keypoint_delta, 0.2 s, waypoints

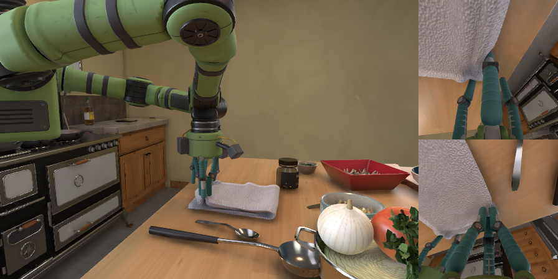R -12 223 628, 0 100 -1, -20 -1 -98, 7. L -21 254 784, -13 99 9, -88 -8 -46, 56. Camera 271, 0 15 99, 100 0 0

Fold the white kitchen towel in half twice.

R501501500498499496500499504 L500502500504500502496500498
